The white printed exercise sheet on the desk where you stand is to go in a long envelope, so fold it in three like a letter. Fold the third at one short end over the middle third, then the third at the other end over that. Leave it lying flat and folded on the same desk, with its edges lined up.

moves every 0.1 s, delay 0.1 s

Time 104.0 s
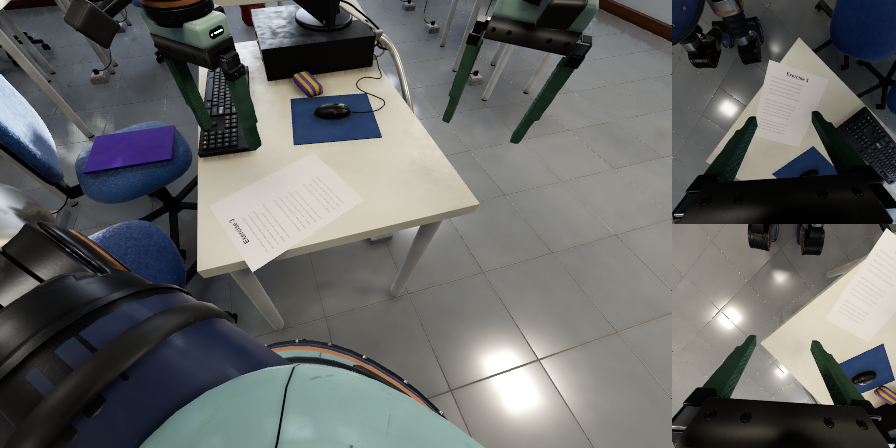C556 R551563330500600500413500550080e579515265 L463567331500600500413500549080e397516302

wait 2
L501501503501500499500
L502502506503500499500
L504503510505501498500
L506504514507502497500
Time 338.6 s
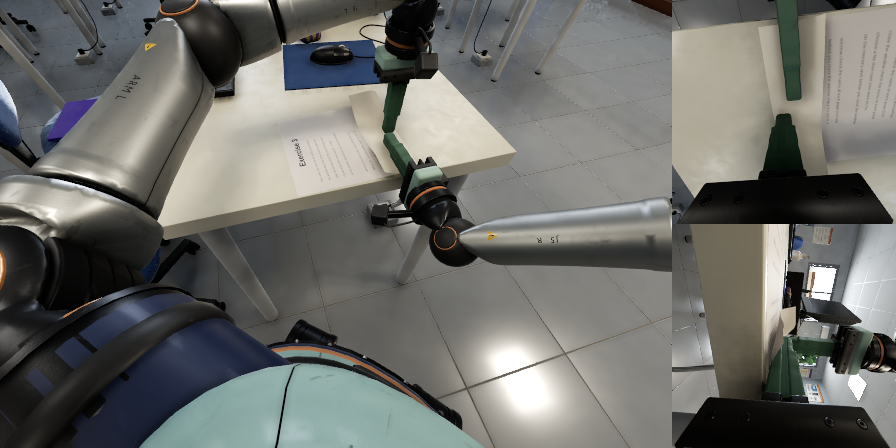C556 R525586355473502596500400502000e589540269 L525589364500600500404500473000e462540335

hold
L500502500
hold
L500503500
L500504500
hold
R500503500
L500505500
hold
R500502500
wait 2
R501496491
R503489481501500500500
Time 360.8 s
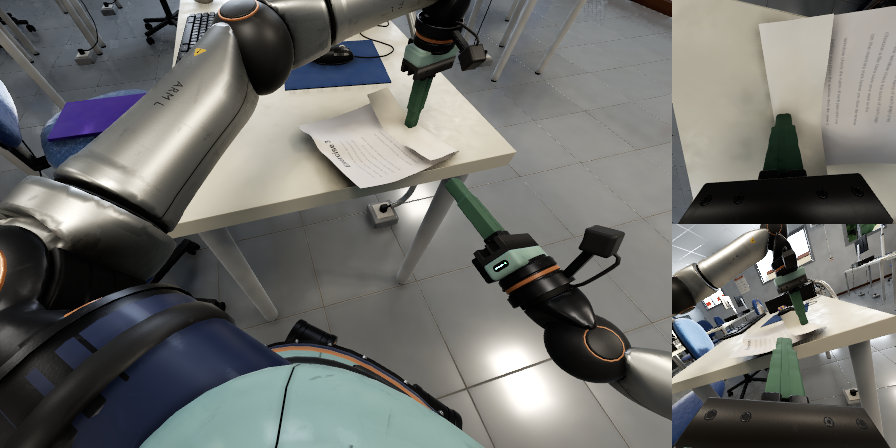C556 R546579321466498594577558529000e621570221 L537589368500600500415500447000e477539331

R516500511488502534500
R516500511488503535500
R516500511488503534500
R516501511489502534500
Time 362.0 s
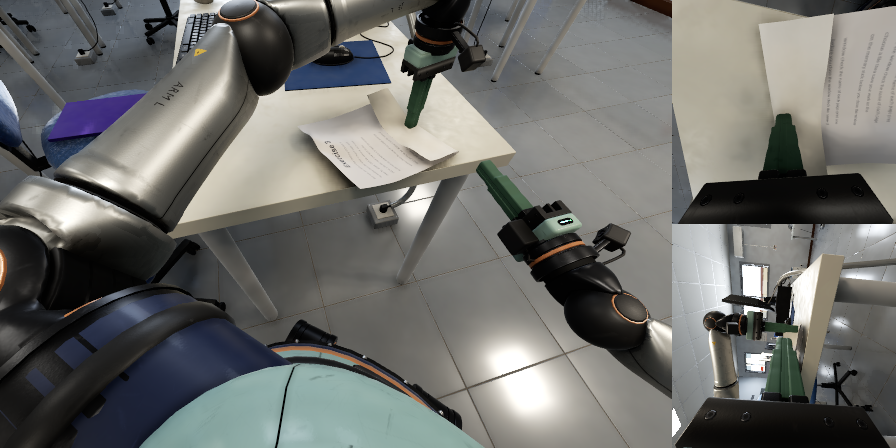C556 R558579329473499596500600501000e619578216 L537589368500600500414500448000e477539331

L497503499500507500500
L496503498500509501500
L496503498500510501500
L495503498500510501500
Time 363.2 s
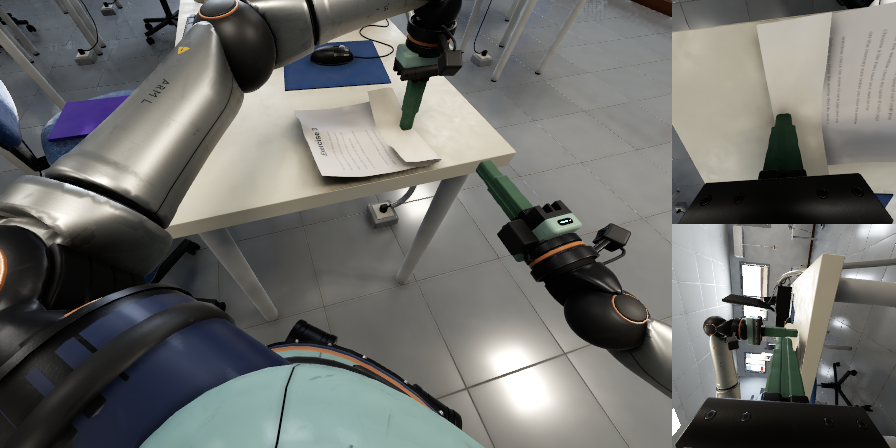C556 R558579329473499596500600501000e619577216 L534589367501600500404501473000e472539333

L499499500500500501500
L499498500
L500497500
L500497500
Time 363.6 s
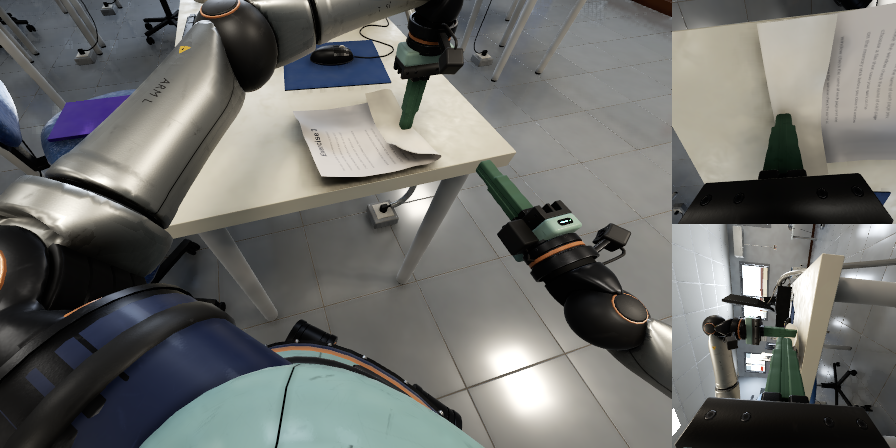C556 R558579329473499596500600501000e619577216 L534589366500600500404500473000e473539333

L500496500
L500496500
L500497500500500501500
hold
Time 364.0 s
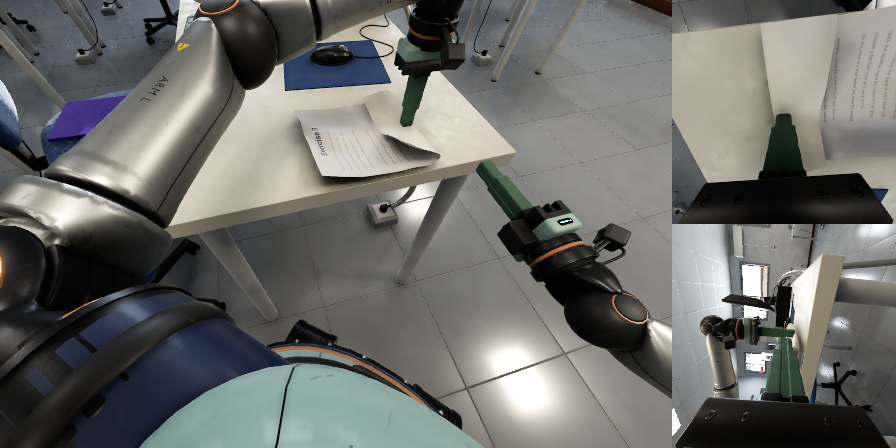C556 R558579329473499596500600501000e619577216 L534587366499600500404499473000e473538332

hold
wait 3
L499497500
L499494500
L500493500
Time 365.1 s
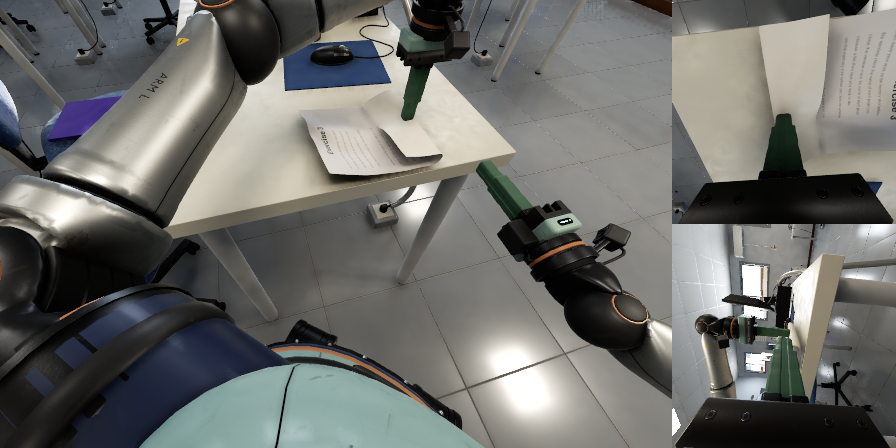C556 R558579329473499596500600501000e619578216 L534583366499600500404499473000e474536332

L500493500
L500493500
L500494500
L500494500
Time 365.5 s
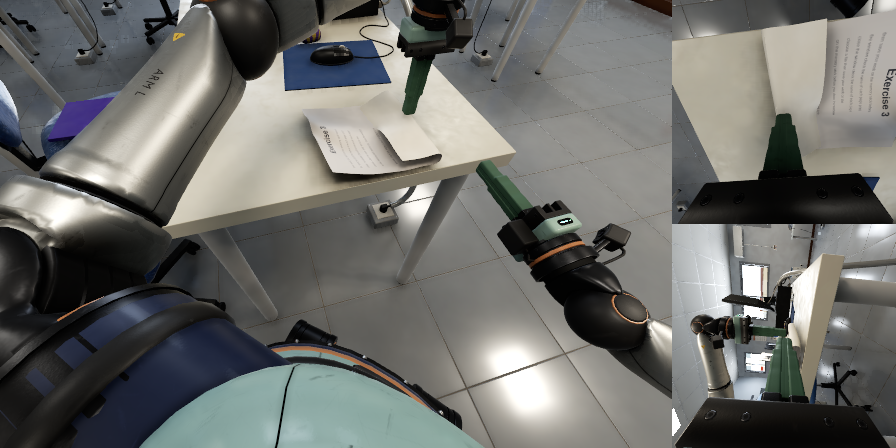C556 R558579329473499596500600501000e619578216 L534580367500600500404500473000e474535331

L500491500501500500500
L499477500502500498500
L496464499503500497500
L482467496
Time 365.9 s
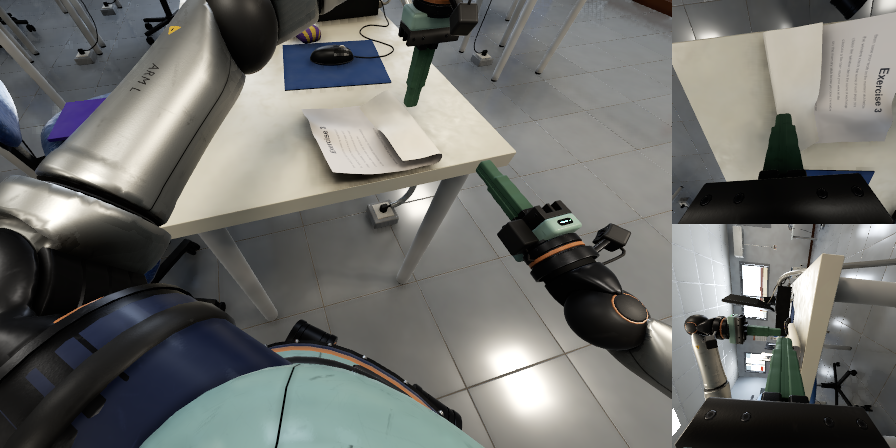C556 R558579328473499596500600501000e619577216 L533572366502600502404502474000e472530331

L468480494
L459491493e454491506
L456497491499500501500e452492503
L455500490498500502500e455494500
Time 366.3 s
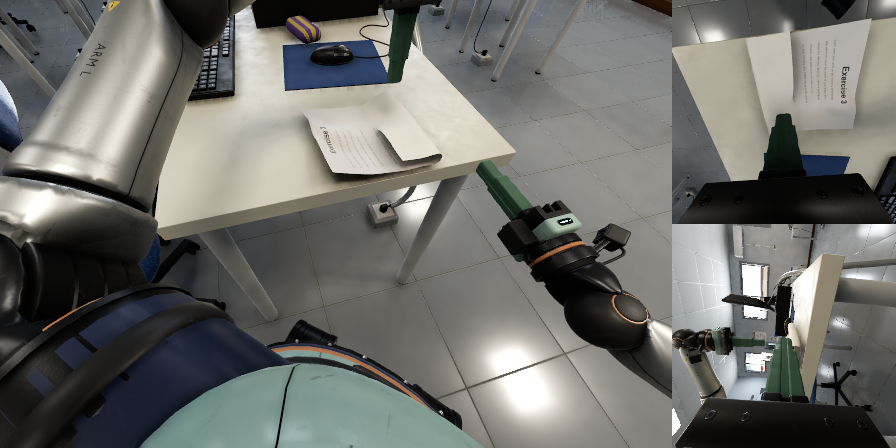C556 R558579329473499596500600501000e619578216 L519564364503600504404504474000e454526333

L456502491497500502500e457497497
L457505491
L461512492498500501500
L475526495
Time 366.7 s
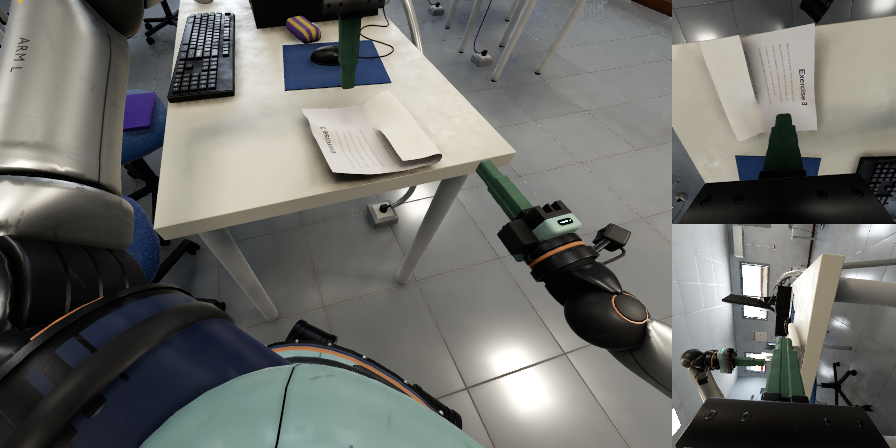C556 R558579329473499596500600501000e619577216 L500566359501600501403502474000e435527332

L490536498
L497526499499500501500
hold
L500500500
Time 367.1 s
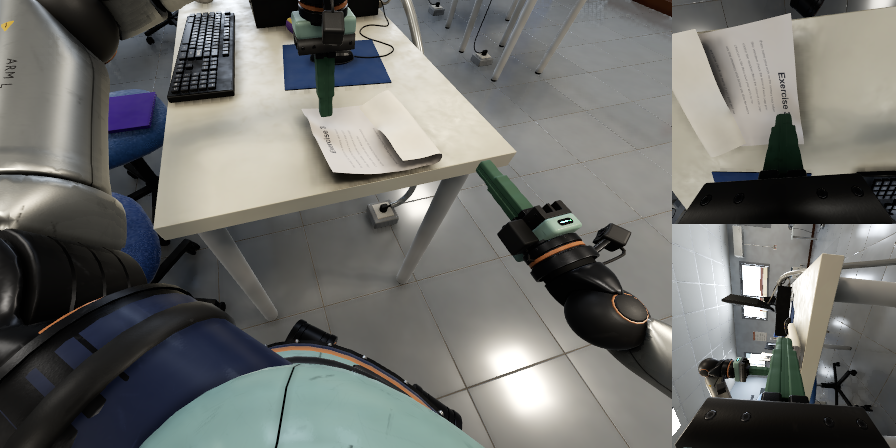C556 R558579328473500596500600501000e619577216 L495577358500600500404500474000e431532332

hold
L501502500
L502511499
L503520498
L502525498
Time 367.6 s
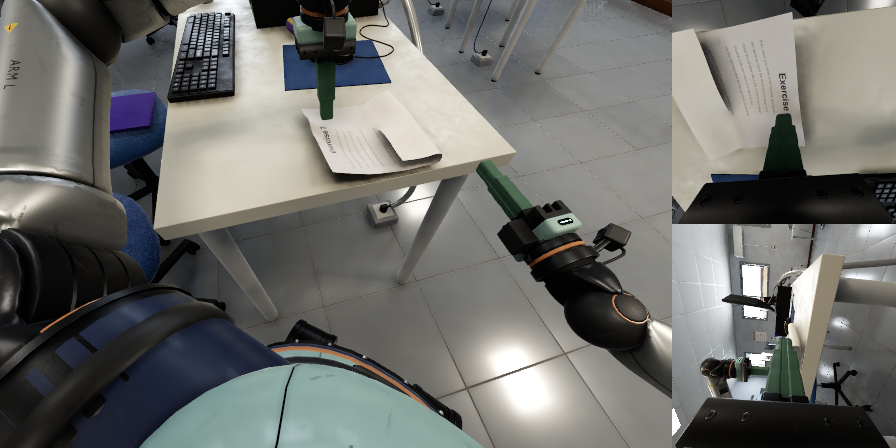C556 R558579329473499596500600501000e619577216 L495580358500600500404500474000e431534332

L501525499
L500516499
hold
hold
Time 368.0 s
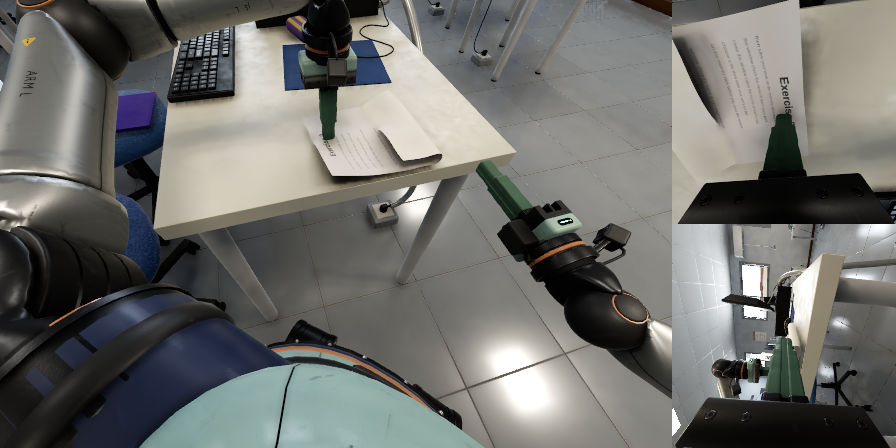C556 R558579328473500596500600501000e619577216 L496588357500600500404500473000e430537333

hold
L500501500
L500502500
L500503500
L500504500
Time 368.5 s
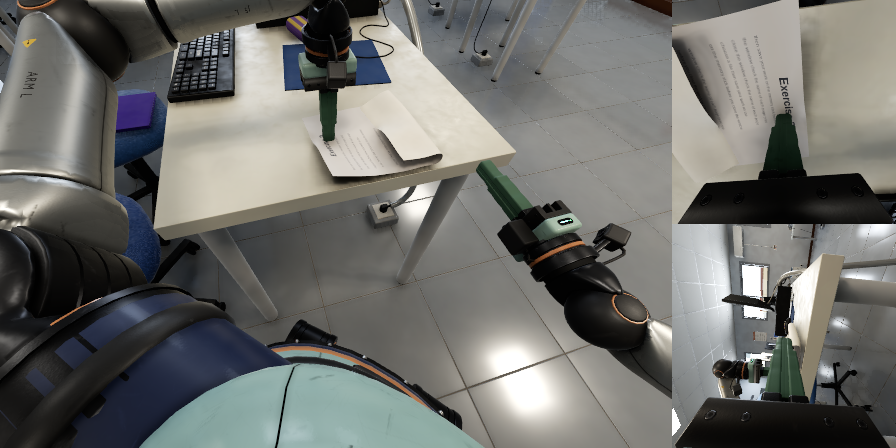C556 R558579329473499596500600501000e619577216 L496589357500600500404500473000e430537333

L500504500
L500505500
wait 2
R494503514
R489506529
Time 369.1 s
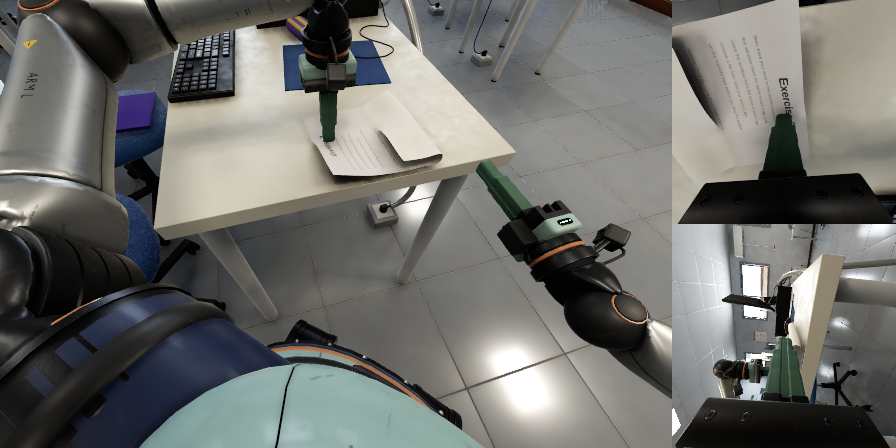C556 R557580331473499596500600501000e619578219 L496589358500600500404501473000e430537333

R486507538 L500504500
R485508541
R485506543
R487503543
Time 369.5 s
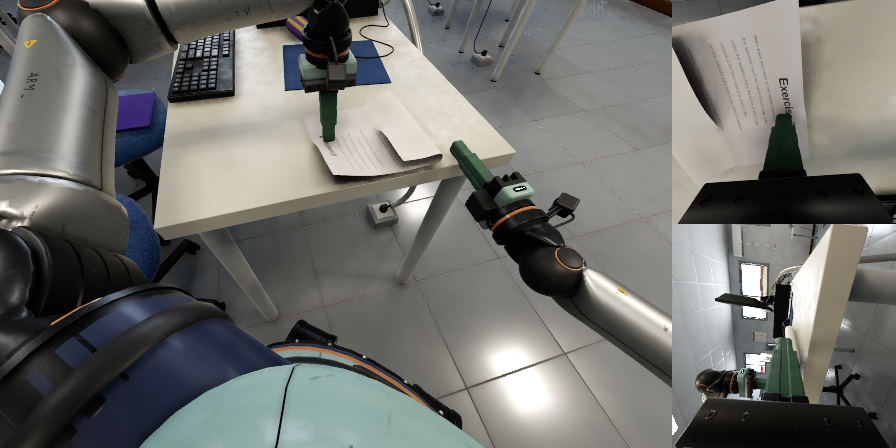C556 R551583349473499596500600501000e611582235 L496589358500600500404500473000e430537333

R488502540
R490501533
R490501518499500500500
R489501504
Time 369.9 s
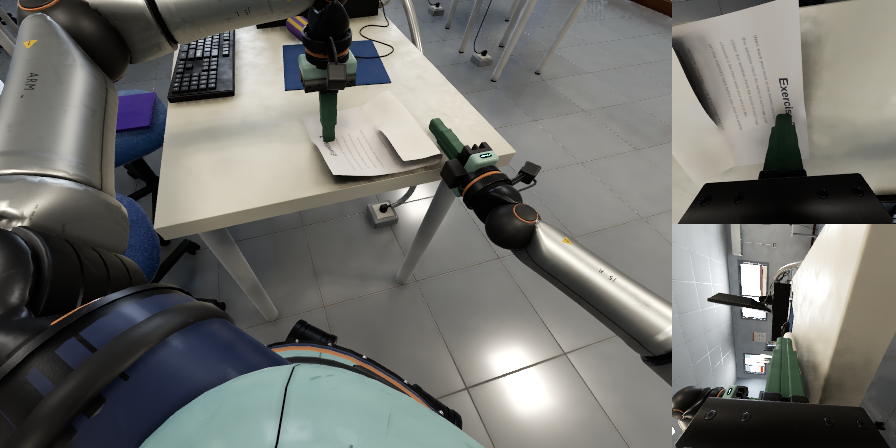C556 R546583362473500596500600500000e604583247 L496589357500600500404500473000e430537333

R488501497
R487500496
R488500496e497499504
R488501497e497499504
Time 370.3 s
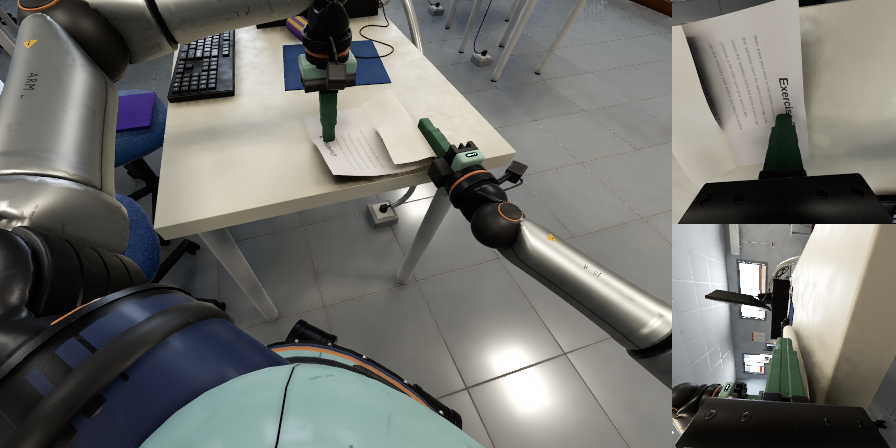C556 R540583361473500596500600500000e602583249 L496589358500600500404500473000e430537333

R490501498
R491501498
R493502498
R493502498
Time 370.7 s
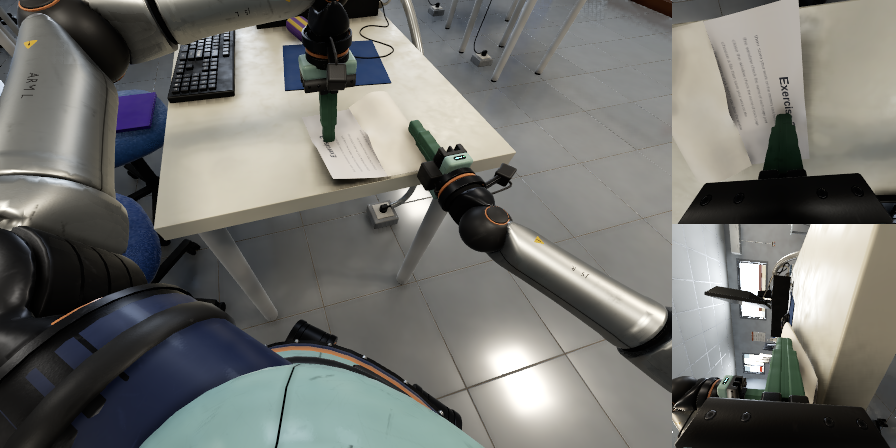C556 R536584360473500596500600500000e601584250 L496589358500600500404500473000e430537333

R493501498
R493501499
R494501499
R494501499
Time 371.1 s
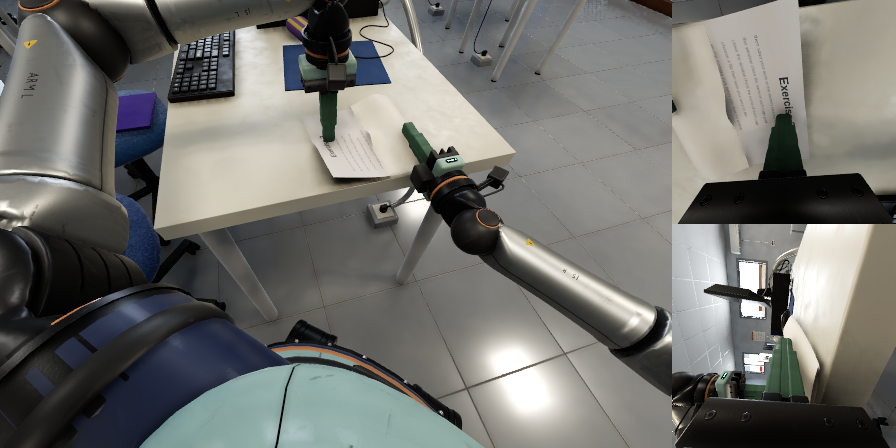C556 R533584359473500596500600500000e599584251 L496589358500600500404500473000e430537333

R496501499
hold
hold
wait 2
R502501502
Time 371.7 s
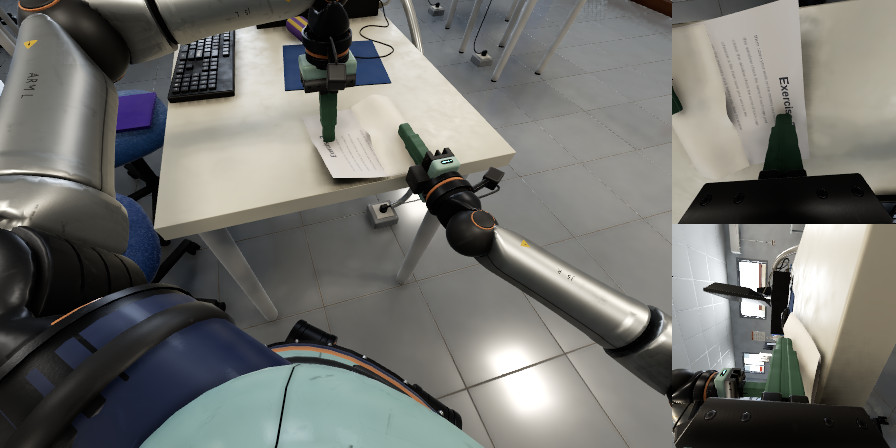C556 R532584359473500596500600500000e599585251 L496589358500600500404500473000e430537333

R503501503500499500500
R504501503
R504501504500499500500
R503501504500499500500
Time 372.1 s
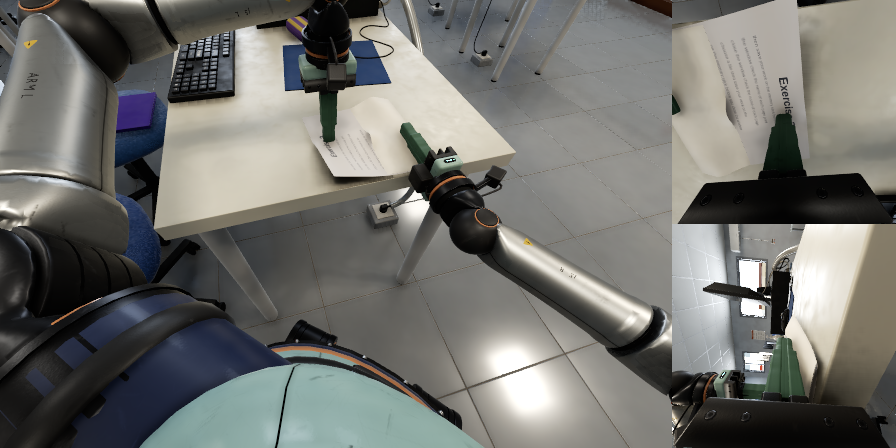C556 R534585360472500596500600500000e599584251 L496589358500600500404500473000e430537333

R503502503500499500500
R502502502500499500500
R501503501
R500503500
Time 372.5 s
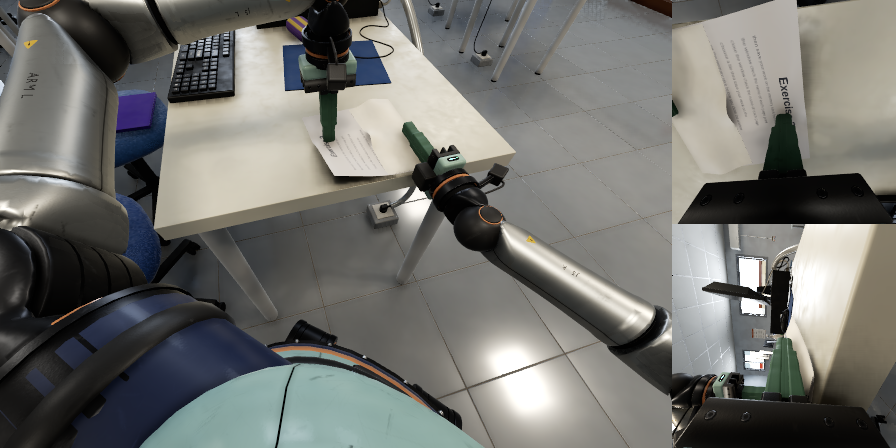C556 R534585361471500596500600500000e599585250 L496589358500600500404500473000e430537333

R500503500
R500503501
R500503501
hold
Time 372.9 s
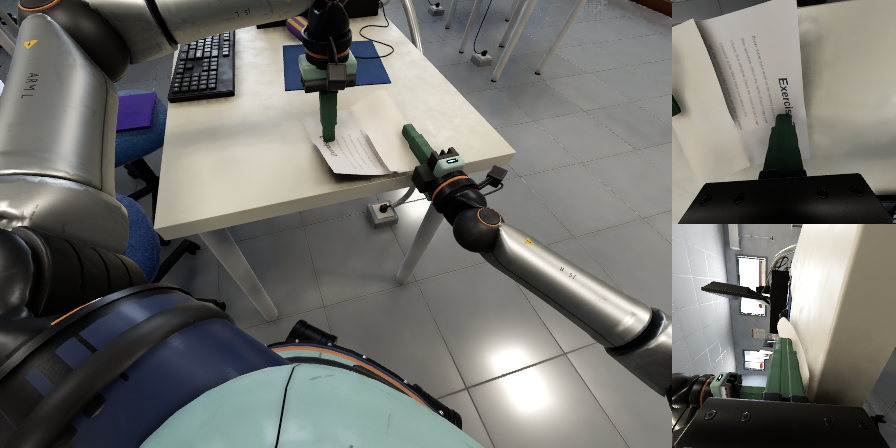C556 R534586361471500596500600500000e599586250 L496589358500600500404500473000e430537333

R500501500
hold
hold
hold
hold
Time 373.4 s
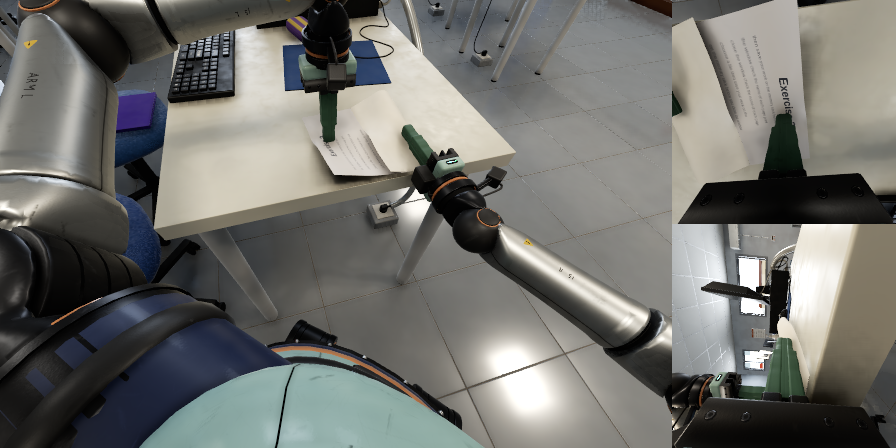C556 R534587361471500596500600500000e599586250 L496589358500600500404500473000e430537333

hold
R502498501
R503496502
R504495502
R504495501
R504495501
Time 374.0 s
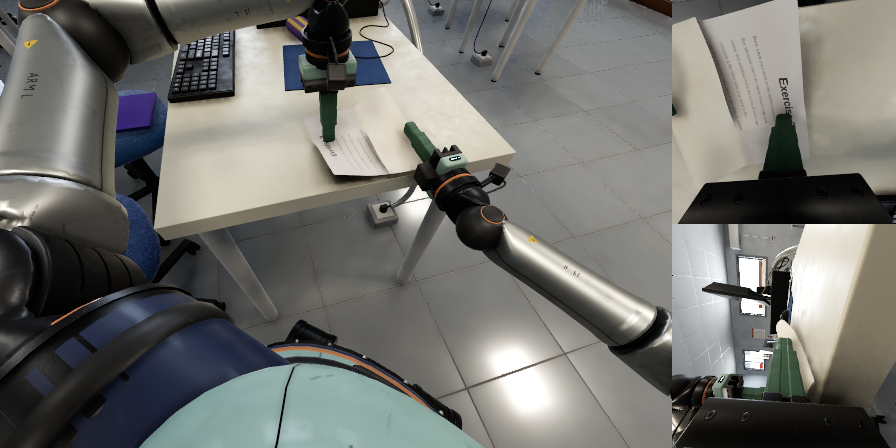C556 R536585361471500596500600500000e600584250 L496589358500600500404500473000e430537333

R504495502
R504495502
R506494500
R511489490
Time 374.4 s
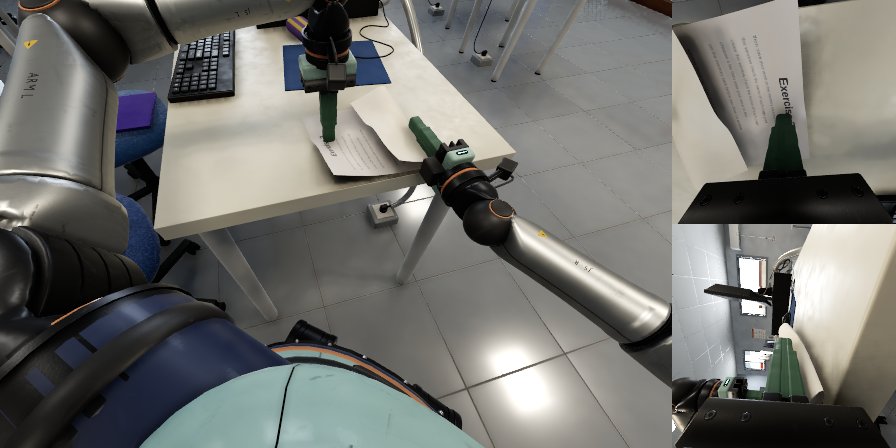C556 R538582362471500596500600500000e602582250 L496589358500600500404500473000e430537333

R517483479
R517485467
R513490459e525489469
R510494454
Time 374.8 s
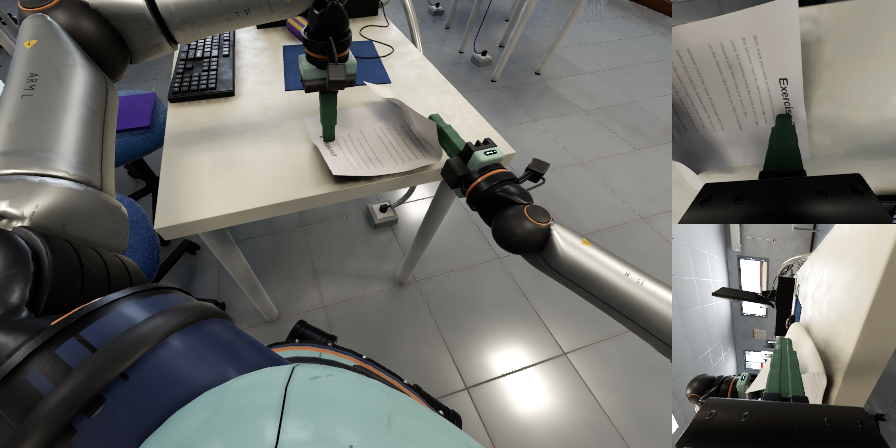C556 R544576350471500596500600500000e612576240 L496589358500600500404501473000e430537333

R506496453
R494498455
R482499460
R474500468
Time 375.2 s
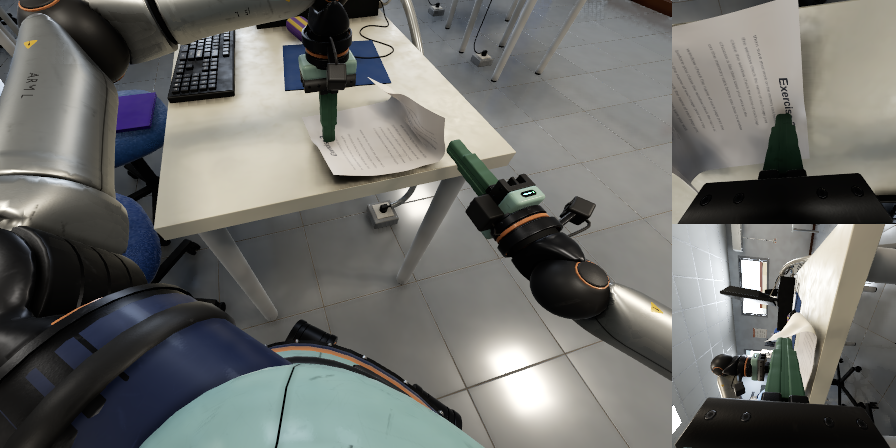C556 R544574330471500596500600500000e617577228 L496589358500600500404500473000e430537333

R472500476e494509508
R482500487
R494500496
hold
